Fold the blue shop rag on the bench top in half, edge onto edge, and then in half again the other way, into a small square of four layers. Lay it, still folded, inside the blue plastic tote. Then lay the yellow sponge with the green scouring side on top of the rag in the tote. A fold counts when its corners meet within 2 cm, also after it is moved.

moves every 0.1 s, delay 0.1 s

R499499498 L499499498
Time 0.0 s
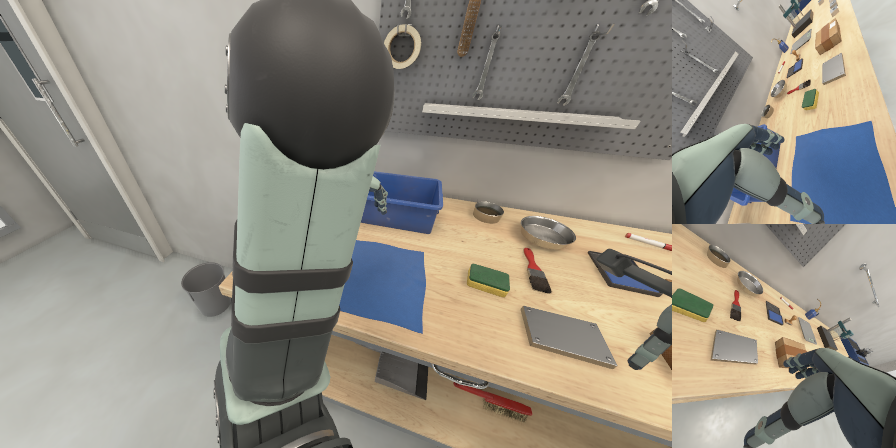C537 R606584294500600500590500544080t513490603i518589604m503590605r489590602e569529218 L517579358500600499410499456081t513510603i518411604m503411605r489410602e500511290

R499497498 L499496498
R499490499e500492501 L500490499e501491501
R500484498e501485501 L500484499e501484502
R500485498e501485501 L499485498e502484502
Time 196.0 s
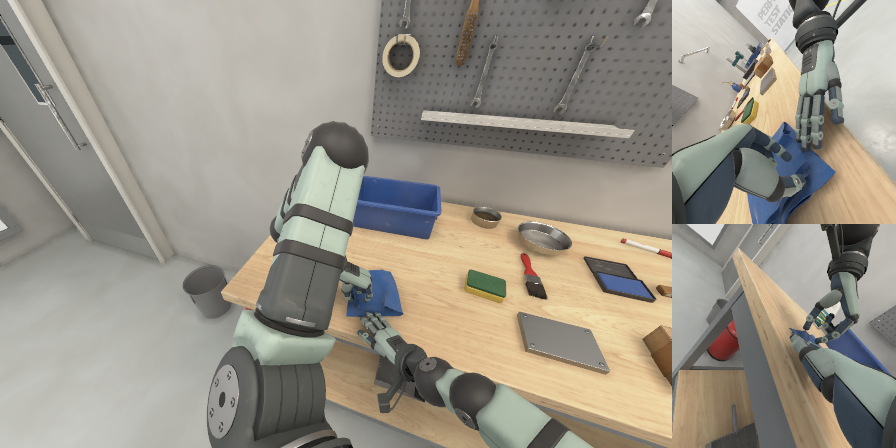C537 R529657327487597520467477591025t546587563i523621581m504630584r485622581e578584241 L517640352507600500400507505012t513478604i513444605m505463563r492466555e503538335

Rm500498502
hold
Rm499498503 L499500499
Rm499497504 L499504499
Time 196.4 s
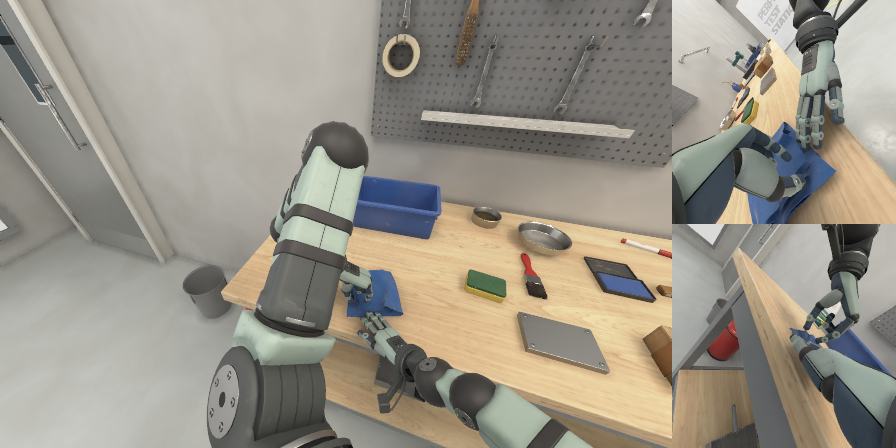C537 R529657327487597520467477591025t546587563i523621581m504630583r485622581e578585241 L517640352507600500400507505012t513478604i513444605m505463563r492466555e503538335

Rr501499501 L499509499
Rm500496505 L499511499
L498511499t500498500i500502500m501500500
L500507499t500497500i500503500
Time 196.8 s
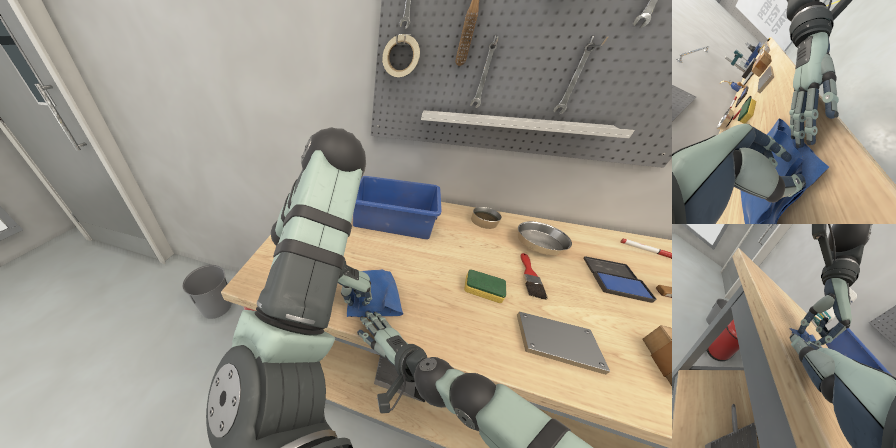C537 R529657327487597520467477591025t546587563i523621581m504629584r486622582e578585241 L517644352507600500400507505012t513478604i513444605m505463563r492466555e502541337

L501502499t500493498i501507498m500500498r500500499
Rm499497505r499500500 L501500499t500498500i500503500m500501500r500500501
L502500499i500501500
Lt500496499i500504499m500501500r500500499
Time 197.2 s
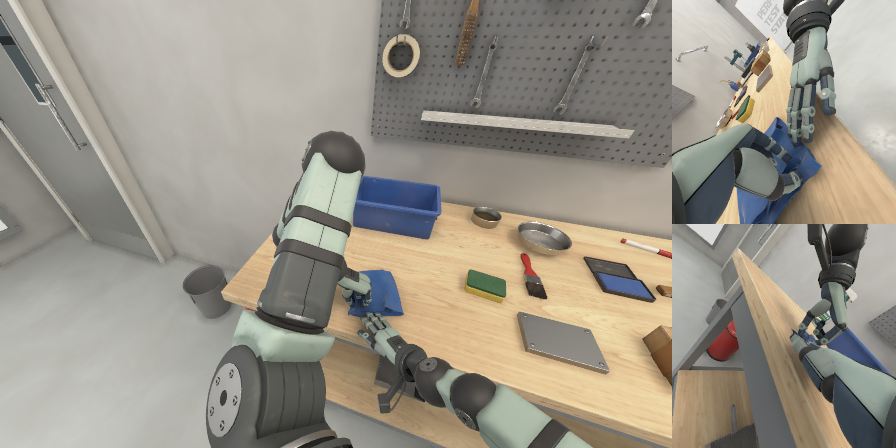C537 R529657327487597520467477591025t546587563i523621581m504630585r485621582e578585241 L518646353507600500400507505006t513474604i513448605m505464562r492466555e502542338

Lt501490497i502510497m500500497r500500497
Rm500497503 Lt501487496i502513496m500500497
L500499499m500500497r500500498
Lm500500497r500500498
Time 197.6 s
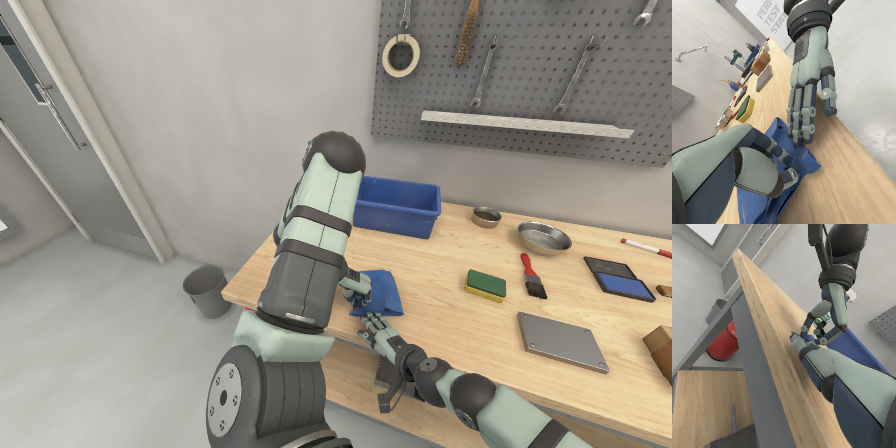C537 R529657327487597520467476591025t546587563i523621581m504629585r485622582e578585241 L518646353507600500400507505000t513468602i514455603m505464560r492466553e502542338

Rm499496504 L500499498t500492498r500500498
Rm499495505 Li501507497m500500497r500500498
Li502508497r500500498
L500499499t501491497m500500497r500500498
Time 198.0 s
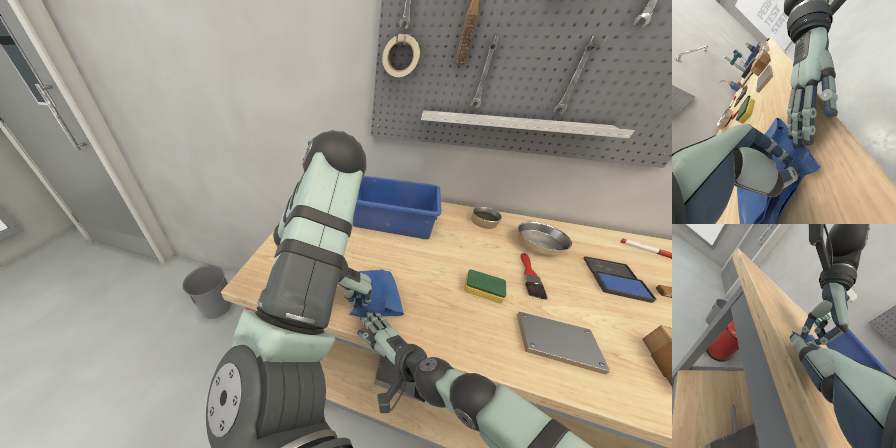C537 R529657327487597520467476591025t546587563i523621581m503629585r485622582e578585241 L518646352507600500400507505000t513467603i514454604m505464557r492466551e502542338

L499496499500500496500r500499498
L498493499499500491500i501509496r500499498e474502508
L497492499499500488500m500499499e464502509
L496492499500500489500m500499499r500499499e469504507
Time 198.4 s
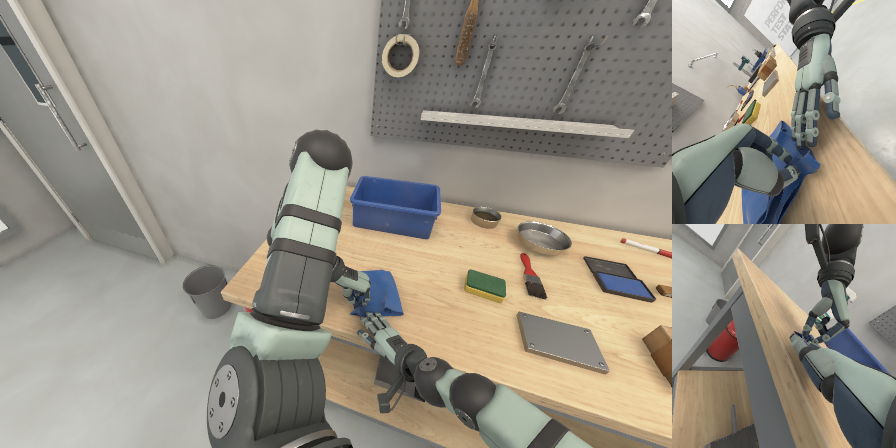C537 R528657327487597520467476591025t546587563i523621581m503629585r485622582e578585241 L518644352516599499401516505000t514467603i515454604m505464554r492465548e497542339

Rm500495505 L498495499500500493500r500499499
Lm500499499
Lr500499499
hold
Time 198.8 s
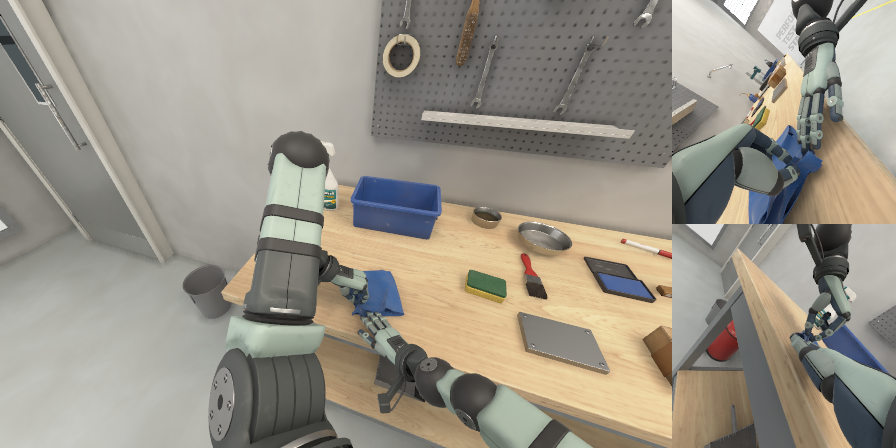C537 R529657327487597520467476591025t546587563i523621581m503629585r485622582e578585241 L518642353524597499403524505000t513467603i514454604m505462553r492464547e489543341

hold
L500502498500500505500
L501505498501500510500
L502507498501500512500
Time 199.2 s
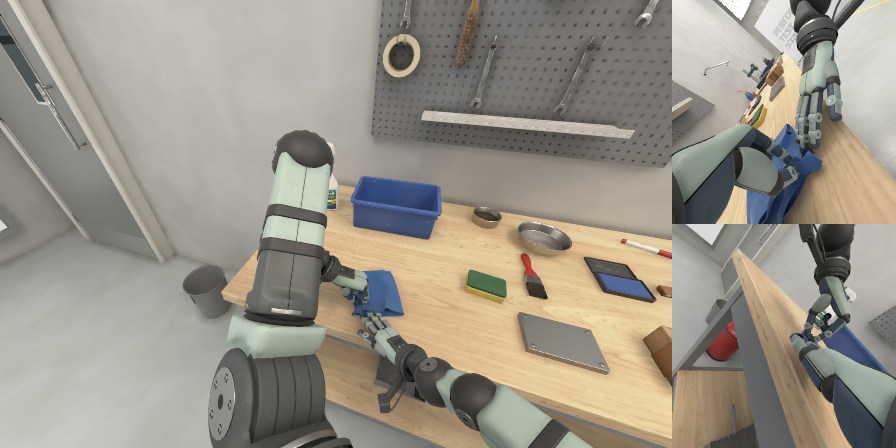C537 R529657327487597520467476591025t546587563i523621581m503629585r485622582e579585240 L518643352519598499402519505000t513467603i514454604m505462553r492464547e491543340

Rm501496505 L502506499501500511500
L500503499
L497501499500500502500i501509497
L496500499t500495498i500506498m500500502r500501502
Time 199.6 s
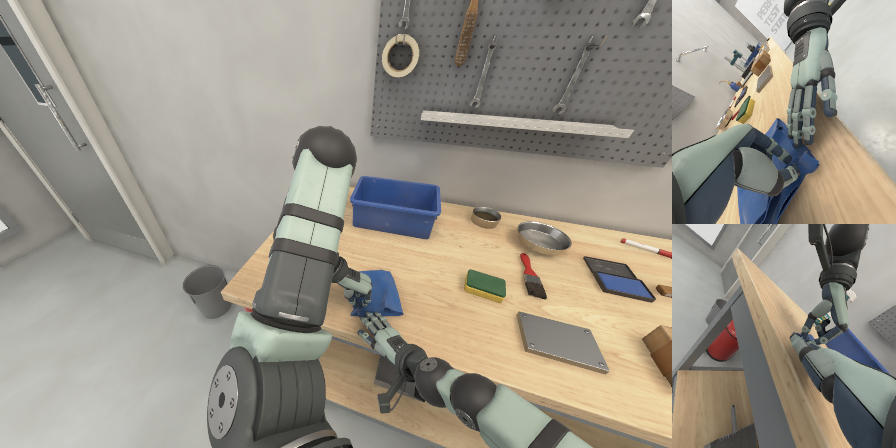C537 R529657327487597520467476591025t546587563i523621581m504629585r485622582e578585241 L518645352507600500400507505000t513467603i514454604m505462553r492464547e499540338

L496500499t499502500i499499500m500501503r500502505
Rm500495505 L497500499t500508501i499492501m500501508r500501506
L497499499t500506502i499493502m500501505r500502507
L497499499t500508502i499490502r500501505
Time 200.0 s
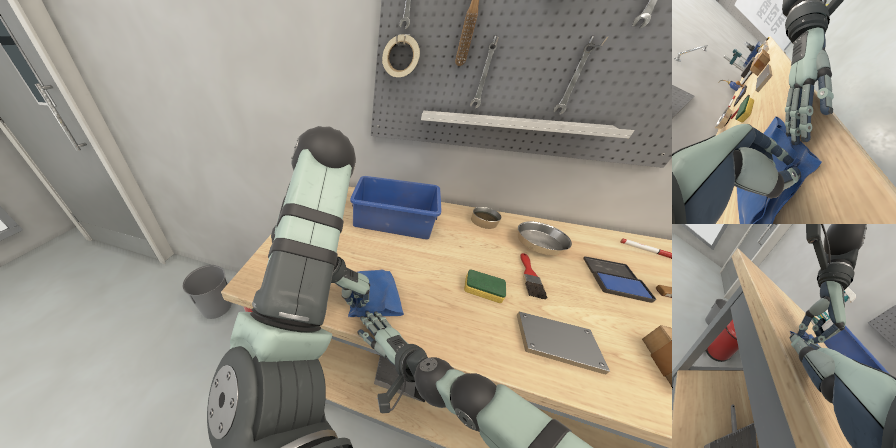C537 R529657327487597521467476591025t546587563i523621581m504629586r485622582e578585241 L517646352507600500400507505001t513471603i513451604m506463558r492465552e498541338

L497499499t500504501i500496501m500500502
Lt500507500i500494500
Rm500496505 L498499499t500507500
L498497499t500507500m500500502
